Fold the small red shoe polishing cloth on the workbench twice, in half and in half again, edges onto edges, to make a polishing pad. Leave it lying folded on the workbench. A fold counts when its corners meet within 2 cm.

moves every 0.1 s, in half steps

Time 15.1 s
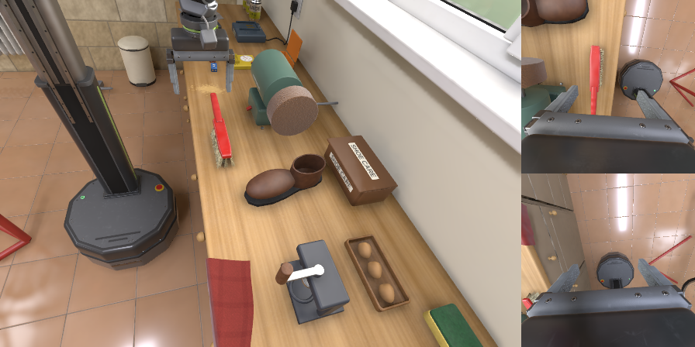C550 R401584283500600500403500475110e356553336 L475587384500600500403500475110e498504447

R497498502 L498496504500500500496
L503500490499494498500
L510504470496486495489
L519508444494478492500
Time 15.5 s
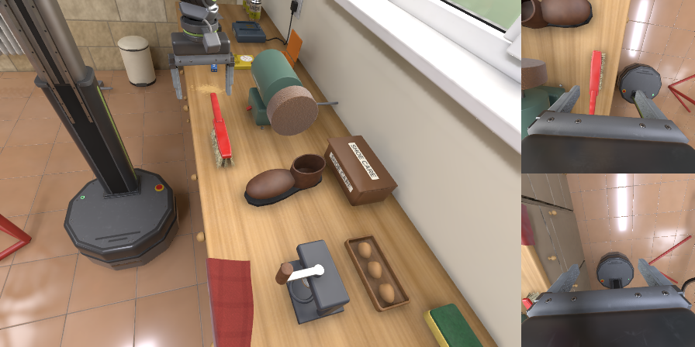C550 R401584283500600500403500475110e356553336 L477588379502600498405502468099e497516449

L525512422492470489487
L526516407489462485500
L528516398489458485492
L530516394489458485500
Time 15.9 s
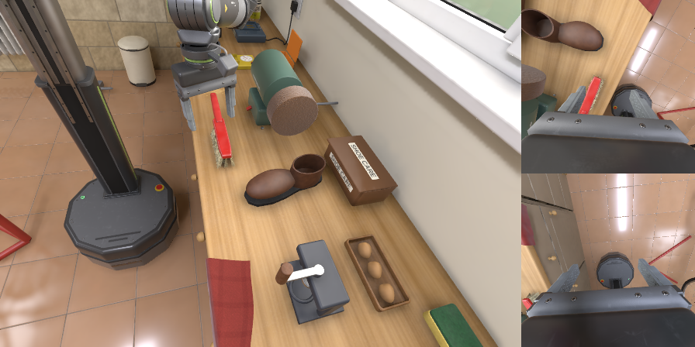C550 R401584283500600500403500475110e356553336 L484592358512599493419506442082e488554434

L531516396490458483492
L532516400490458483500
L532514400488458484497
L533514399488458484500
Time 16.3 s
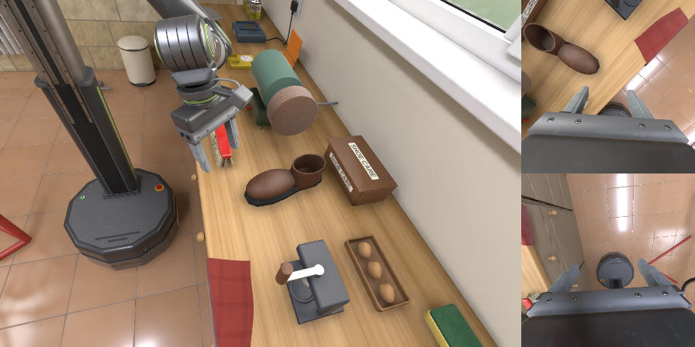C550 R401584283500600500403500475110e356553336 L491596335525596492442509419071e475571409

L535516398490458483496
L535516398490458483500
L534514401488458484497
L534512401487458482500
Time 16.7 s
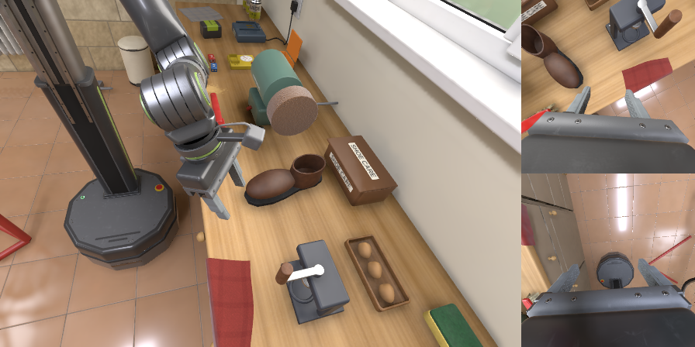C550 R401584283500600500403500475110e356553336 L499600312537593496471508405064e464573386

L534512401487458482497
L532512408488462484500
L530512416489464485500
L525510435491472487500
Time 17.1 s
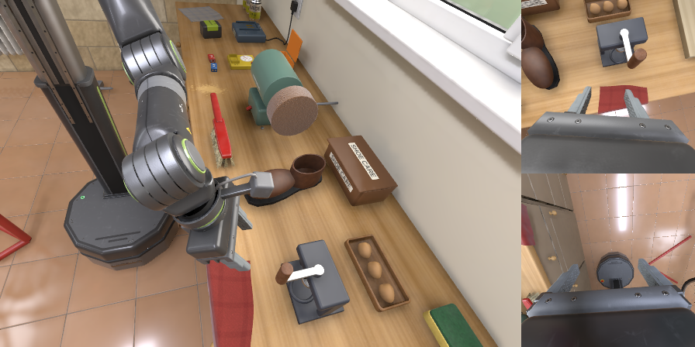C550 R401584283500600500403500475110e356553336 L506603292547588502500503400061e457562363

L515508457493482490500
L510504480495490494500
hold
L501498504
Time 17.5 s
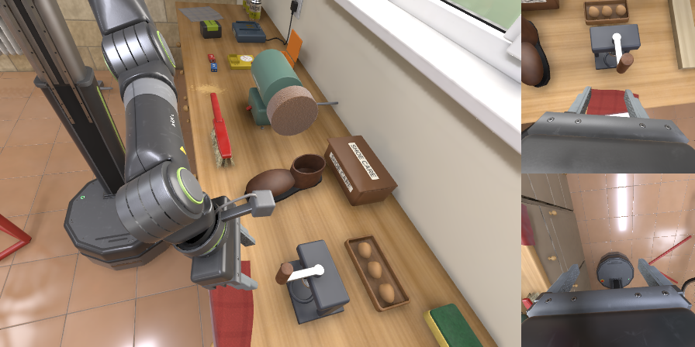C550 R401584283500600500403500475110e356553337 L508605288550587504506500400061e454555355

hold
hold
R496504501 L497500502
R496516501e500510493 L497512502e499506491
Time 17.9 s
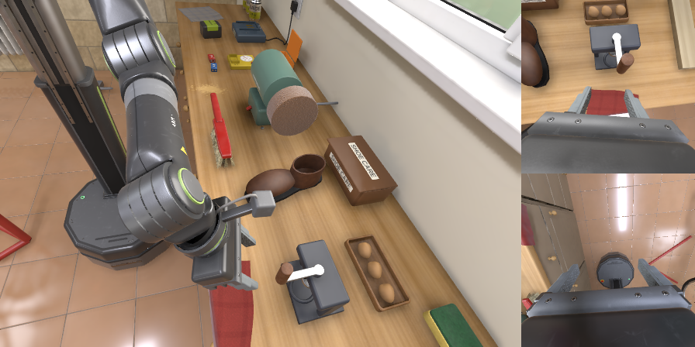C550 R401585283500600500403500475110e356553336 L508605287550587503506500400061e454555355

R495530504e500528493 L496528505e499524491
R495542504e498536494 L496542505e499532491
R498548504e499536496 L498546504e496528488
R498544504e498534494 L498542504e497526490
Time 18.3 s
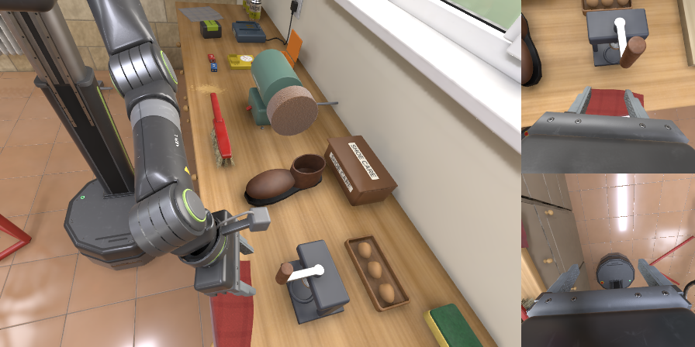C550 R401595283500600500403500475110e356562337 L508616288550587503506500400061e454563355

R497538502e500532493 L496534505e497526490
R497534502e499530491 L495532504e499526491
R495534504e499532491 L495534504e497526490
R497534502e500532493 L498534504e497526490
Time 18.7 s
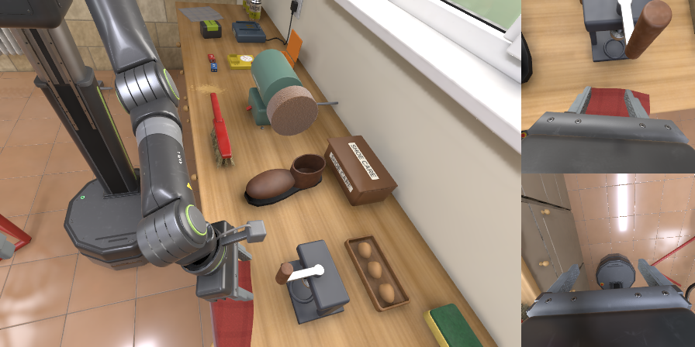C550 R401603283500600500403500475110e356570337 L508624288550587503506500400061e454571355

R497536502e500532493 L498532504e500528490
R497532502e499530491 L498528504e499528491
R497520502e500524490 L495518504e500524493
hold
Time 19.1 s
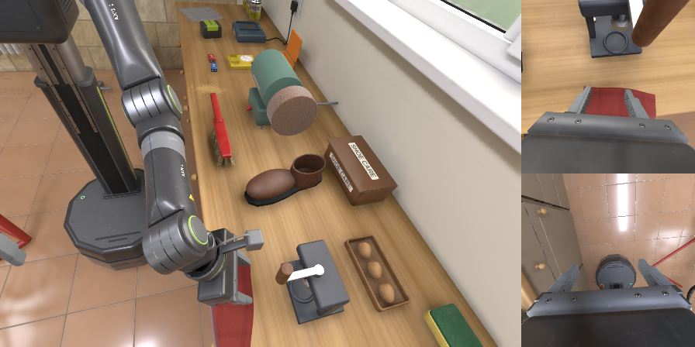C550 R401610283500600500403500475110e356578337 L508630288550587503506500400061e454580355

hold
hold
hold
L498498504
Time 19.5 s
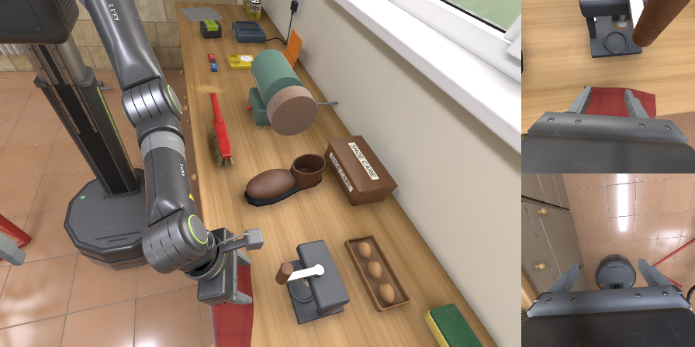C550 R401609283500600500403500475110e356578336 L508630288550587503506500400061e454580355

L498502504
L496512505
L496522505
L497526507
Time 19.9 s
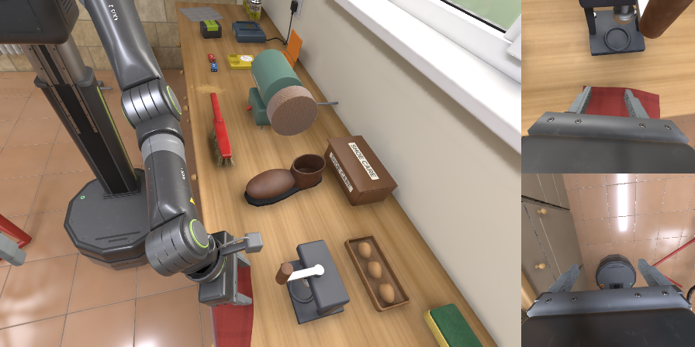C550 R401609283500600500403500475110e356578336 L508633288550587503506500400061e454580355

L497522507
L496522508
L495516506500498500500
L496506505
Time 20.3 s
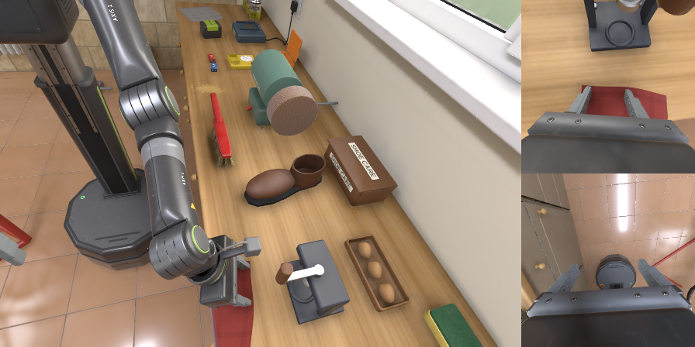C550 R401609283500600500403500475110e356578336 L508638288550587504507500400061e453580355

L496502505500500500497
hold
hold
L496502505500500500496
L496502505500500500508
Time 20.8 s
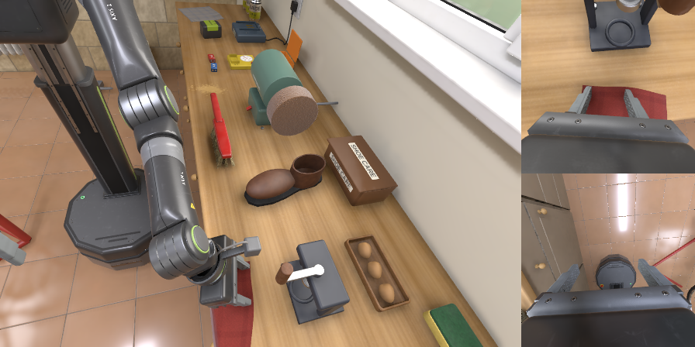C550 R401609283500600500403500475110e356578336 L508638288550586503507500400057e453580355

hold
hold
hold
L504502522
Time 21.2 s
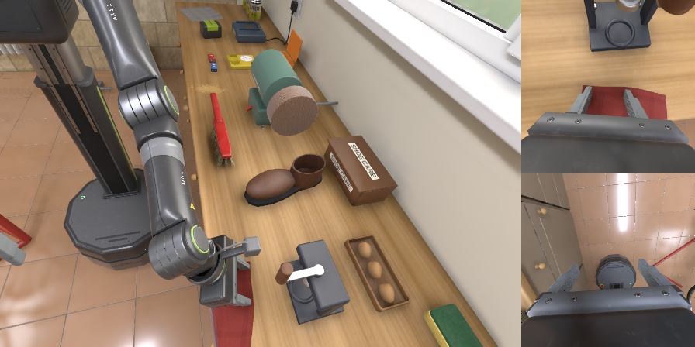C550 R401609283500600500403500475110e356578336 L508638288550586503507500400059e453580355

L511502542
L517502554
L522502561
L521502564500498500500
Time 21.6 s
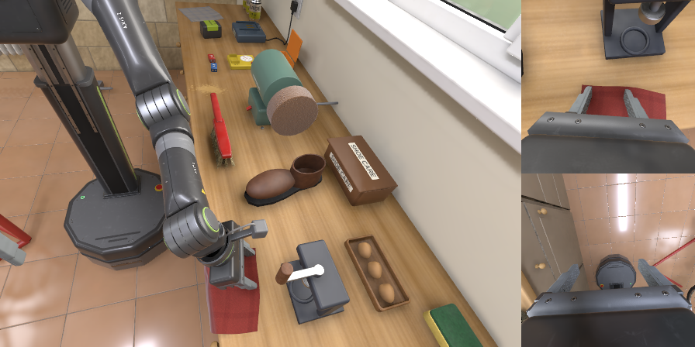C550 R401609283500600500403500475110e356578336 L512638298550586503507500400059e457588365

L520502562
L521502559
L522502561501498502500
L520502562
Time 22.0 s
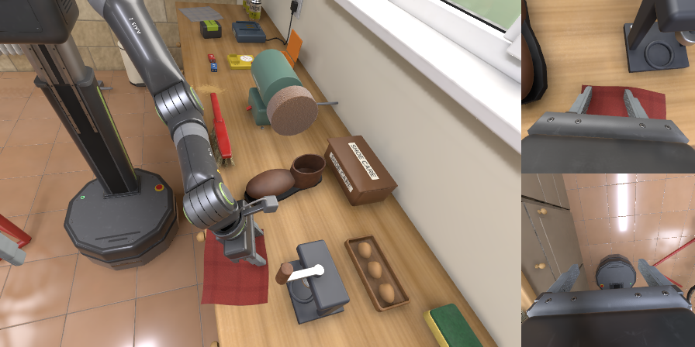C550 R401609283500600500403500475110e356578336 L516638310550587504508500400059e462594377

L521502559
L518502551
R497498502 L513502538500498500500
L506502523
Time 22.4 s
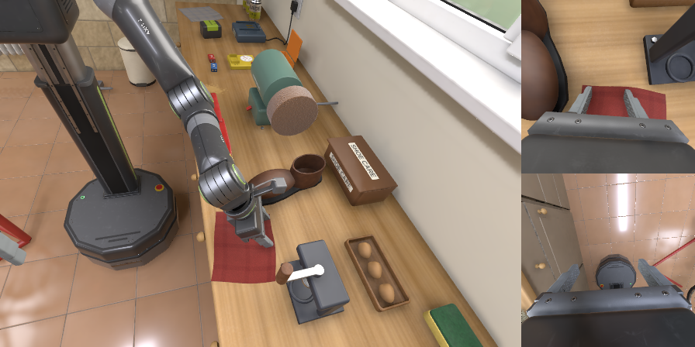C550 R401609283500600500403500475110e356578336 L520638320550587504509500400059e467596386

hold
hold
hold
L494486502
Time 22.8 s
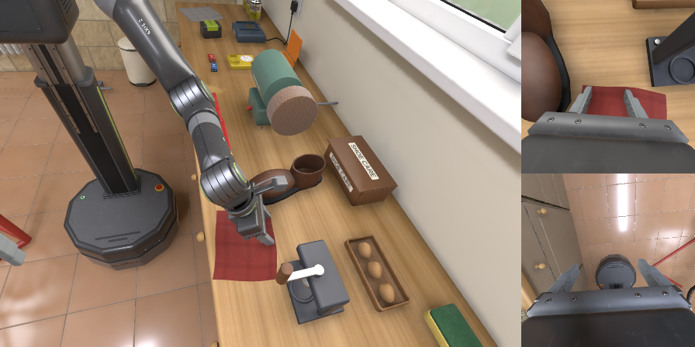C550 R401609283500600500403500475110e356578336 L520638321550587505509500400059e467596387

L487468499500500500490
L474456477501500502488
L457460455504500505470
L444470437505500506500
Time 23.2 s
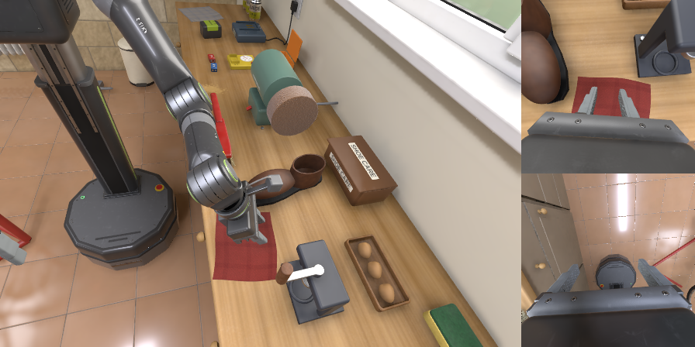C550 R401609283500600500403500475110e356578336 L514630314547588506509502400032e466594381

L438480429505500506482
L439484426505500506500
L441486429504500505495
L447492437504500505500
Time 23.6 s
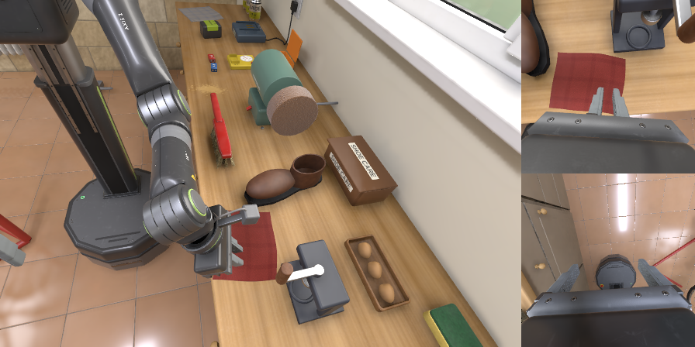C550 R401609283500600500403500475110e356578336 L502627297543590509509506401016e457588364

L454500450504500505500
L470512470
L487520489
L496514501
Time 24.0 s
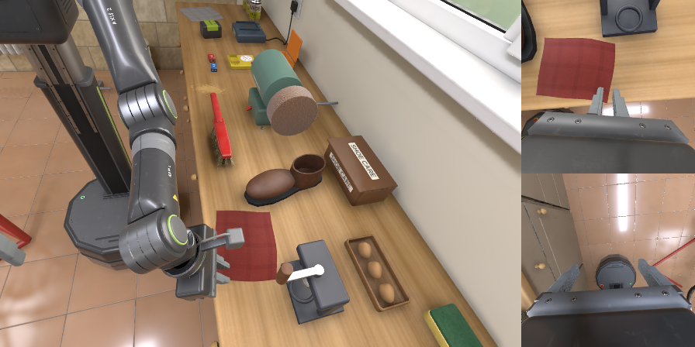C550 R401609283500600500403500475110e356578336 L497631291542590511509507401016e452583356

hold
hold
hold
hold
hold
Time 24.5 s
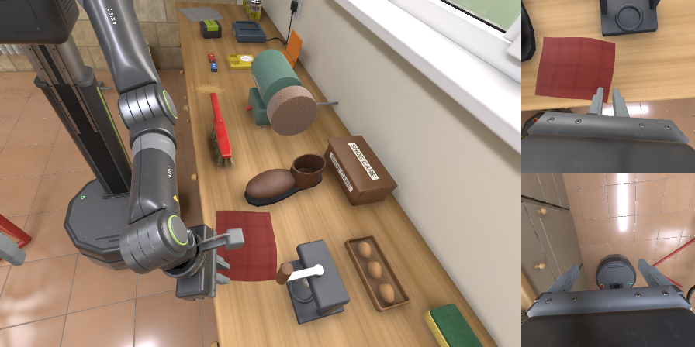C550 R401609283500600500403500475110e356578336 L497631291542590510509507401016e451583356

L498496504
L496494505
hold
hold
hold
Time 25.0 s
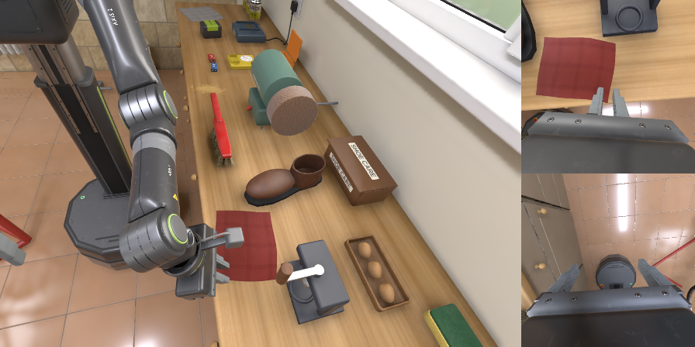C550 R401609283500600500403500475110e356578336 L497631291542590510509507401016e451583356

L493514507500502500500
L488532511500504503500
L490536510501504502500
L494528505500502500500
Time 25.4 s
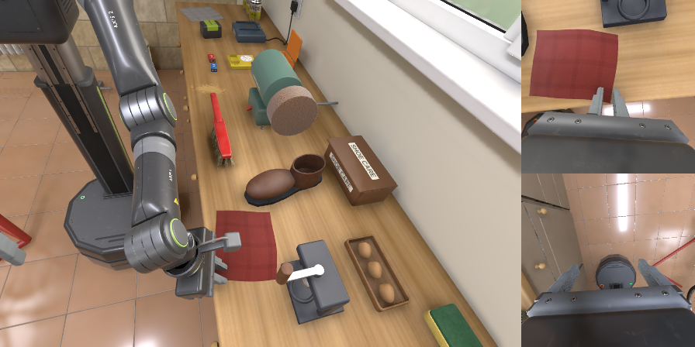C550 R401609283500600500403500475110e356578336 L495637292541591510507508401016e451586358

L497514502
hold
L498502504500500500484
hold
hold
